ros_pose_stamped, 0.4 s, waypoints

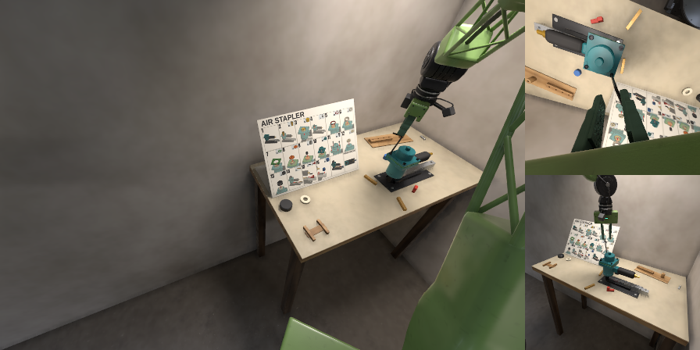R 818 46 239, 9 6 -99, -98 19 -8, 26. Base. Head 23 45. Camera 15 227 692, 65 28 -71, 40 -92 0
pose: {position: {x: 0.8184, y: 0.0462, z: 0.2389}, orientation: {x: -0.634, y: 0.771, z: -0.007, w: 0.053}}
gripper: {position: 0.0260}
base: {forward: 0.0000, left: 0.0000, turn_left: 0.000}
head: {pan: 0.407, tilt: 0.784}

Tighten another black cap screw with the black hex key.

pose: {position: {x: 0.8164, y: 0.0456, z: 0.2391}, orientation: {x: -0.644, y: 0.762, z: -0.014, w: 0.060}}
